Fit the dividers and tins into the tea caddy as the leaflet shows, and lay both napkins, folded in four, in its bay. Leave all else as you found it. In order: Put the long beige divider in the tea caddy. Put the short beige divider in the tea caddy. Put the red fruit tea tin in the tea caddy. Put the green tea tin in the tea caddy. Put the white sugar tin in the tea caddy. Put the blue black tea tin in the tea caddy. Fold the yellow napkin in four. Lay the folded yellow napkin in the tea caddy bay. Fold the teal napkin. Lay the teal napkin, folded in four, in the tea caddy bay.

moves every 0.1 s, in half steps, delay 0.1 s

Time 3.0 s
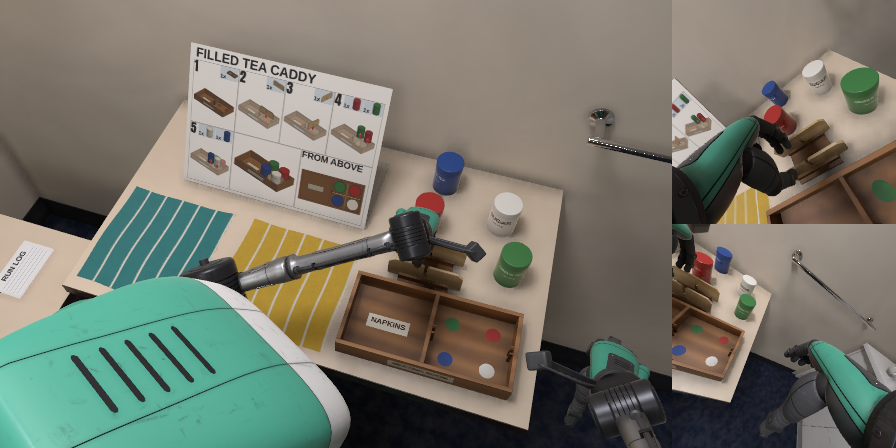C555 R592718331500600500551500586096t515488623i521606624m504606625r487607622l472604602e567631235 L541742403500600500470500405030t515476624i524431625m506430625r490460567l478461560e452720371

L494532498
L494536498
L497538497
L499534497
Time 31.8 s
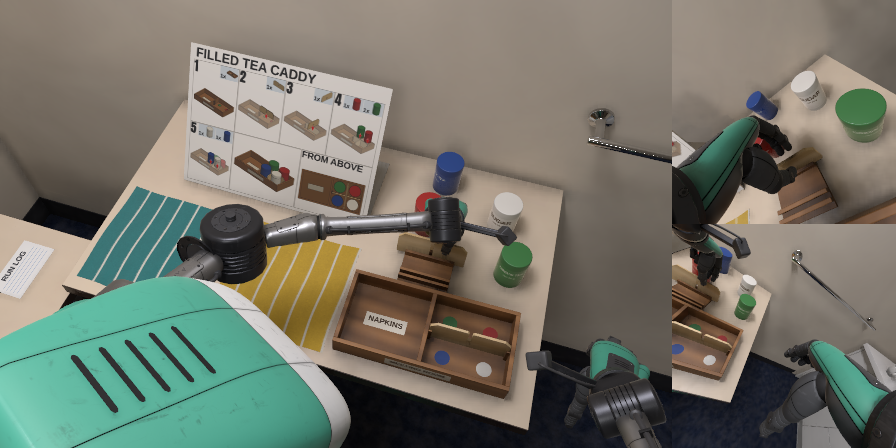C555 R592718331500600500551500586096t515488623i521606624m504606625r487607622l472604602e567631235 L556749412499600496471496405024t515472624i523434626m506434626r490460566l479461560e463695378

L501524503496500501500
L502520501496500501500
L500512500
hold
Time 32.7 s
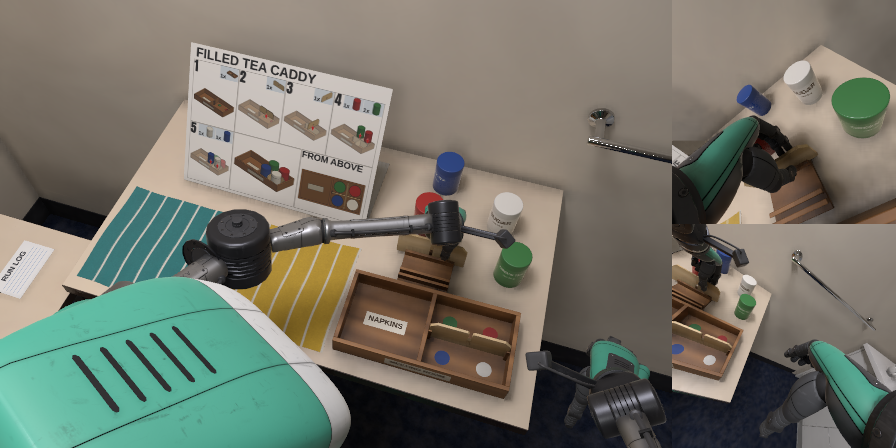C555 R592718331500600500551500586096t515488623i521606624m504606625r487607622l472604602e567631235 L556754413498600493470493405016t515469624i523438626m506438626r490460566l479461560e465696376

Lt500496500i500506500m500506500
Lt500496500i500506499m500506499
Lt499496500i500507499m500506499
Lt499496500i500505500m500505500
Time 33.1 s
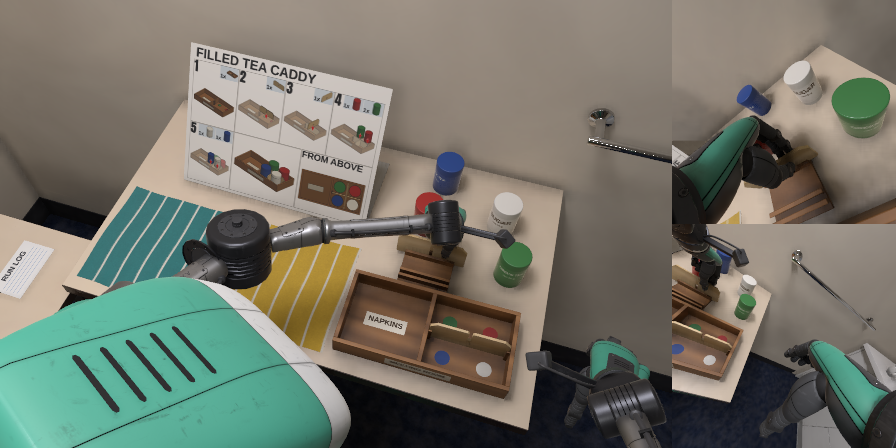C555 R592718331500600500551500586096t515488623i521606624m504606625r487607622l472604602e567631235 L556754413498600493470493405004t516465624i524446625m506445625r490460566l479461560e465696376

Lt500498499i500500499m500501500
Lt501493497i499501498m500501498r500499498l500500498
Lt501492497m500502498r500500497l501500497
Lt501492498i499503499m500503498r500500497
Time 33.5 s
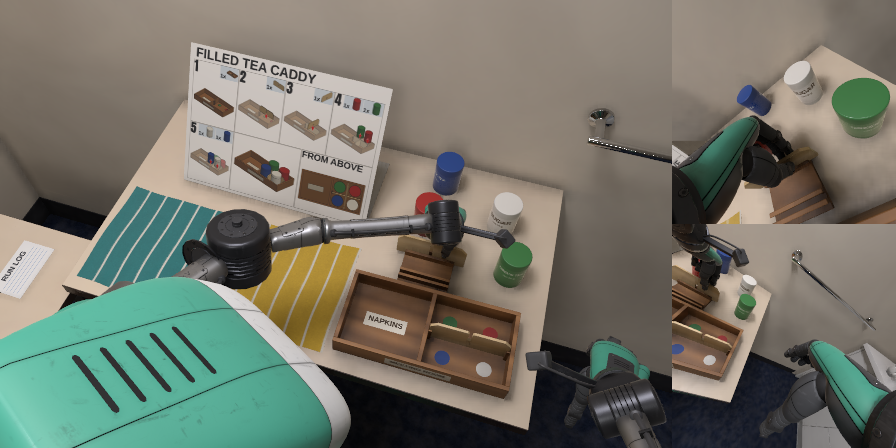C555 R592718331500600500551500586096t515488623i521606624m504606625r487607622l472604602e567631235 L556754413498600493470493405002t515464624i524447625m506447625r490460565l478461559e465696376

Lt501494498r500500497l501499497
L500498500m499504498r500500497
L499492502r500500497l500500498
L499486502r500499497l500500498
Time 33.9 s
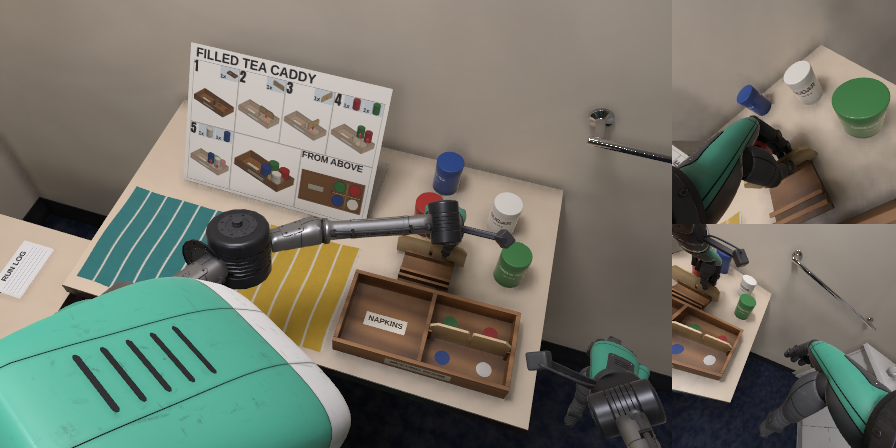C555 R592718331500600500551500586096t515488623i521606624m504606625r487607622l472604602e567631235 L556754413498600493470493405001t515463624i523447625m506446625r490460561l479460555e465696376

L499482502
L499480502
L499480502r500499499l500499499
L502484501
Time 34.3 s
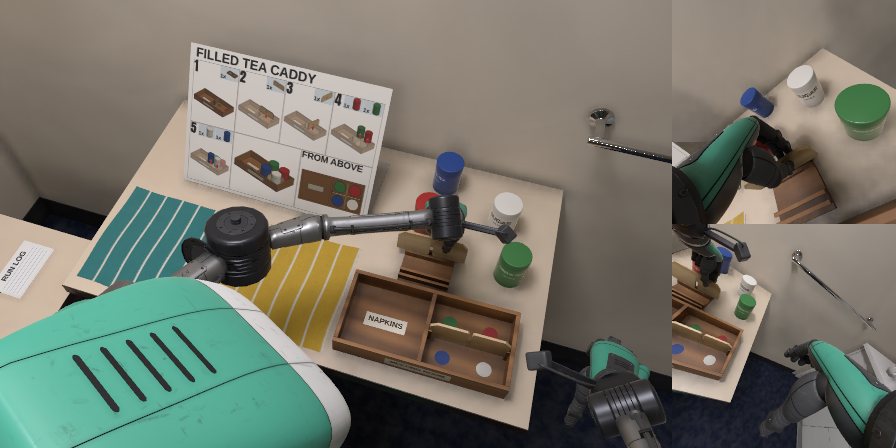C555 R592718331500600500551500586096t515488623i521606624m504606625r487607622l472604602e567631235 L556750413498600493470493405001t515463624i523447625m506447625r490459558l479460553e465695377

L502490501
hold
hold
hold
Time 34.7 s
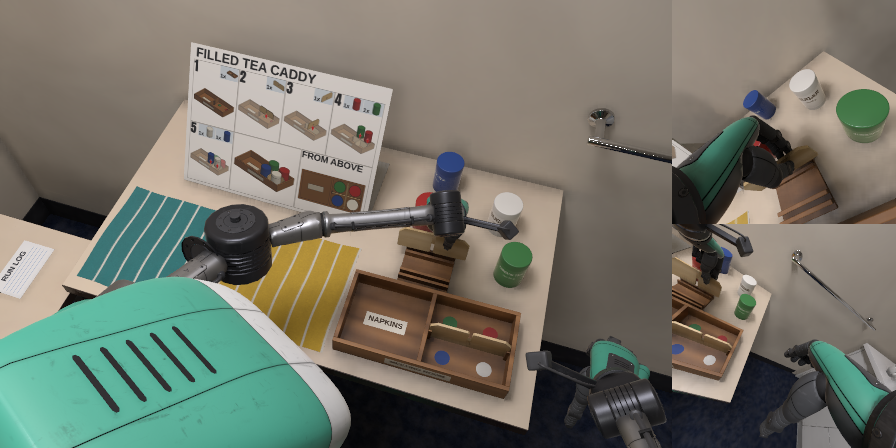C555 R592718331500600500551500586096t515488623i521606624m504606625r487607622l472604602e567631235 L556748414498600493470493405001t515463624i523447625m506447625r490458558l478459552e465694377

L499484497
L498468495
L500462494
L501466492500502500500
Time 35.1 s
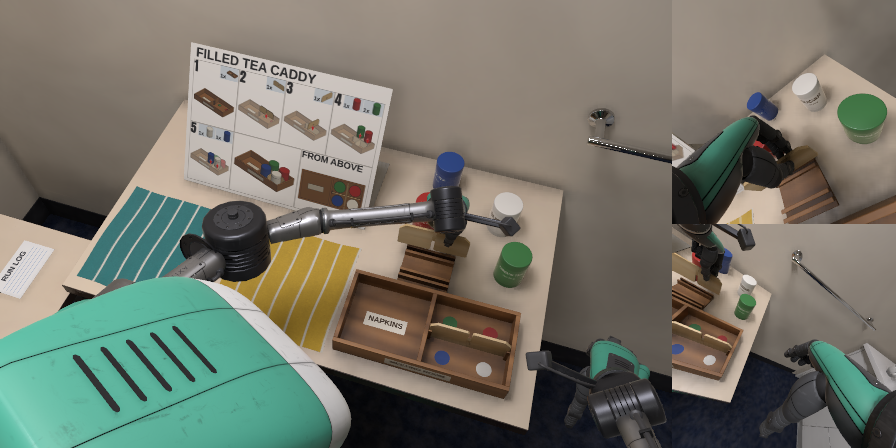C555 R592718331500600500551500586096t515488623i521606624m504606625r487607622l472604602e567631235 L556744413498600493471493405001t515463624i523447625m506447625r490458558l478459552e465693377

L502474490500508500500
L502480488500516500500
L504484484500522500500
L503484480503522499500
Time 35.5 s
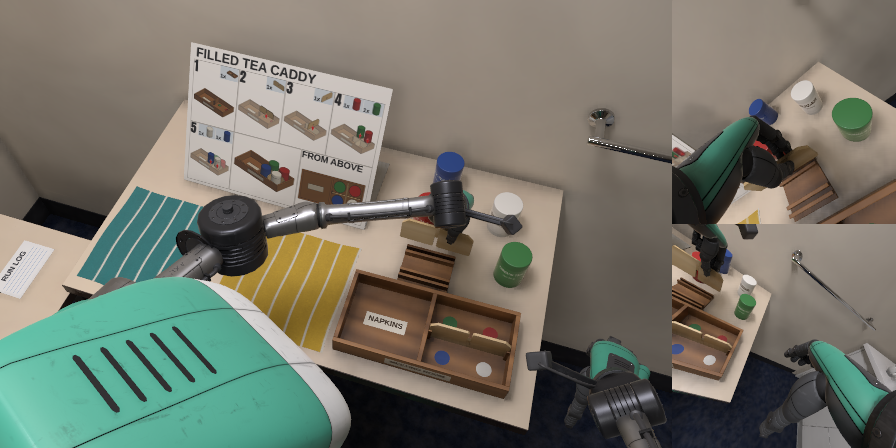C555 R592718331500600500551500586096t515488623i521606624m504606625r487607622l472604602e567631235 L557739411497600493463493407001t515463624i523447625m506447625r490458558l478459552e463691379

L503486474503524499500e481494512
L503488469501526498500
L504490465501526498500
L503492467501526498500
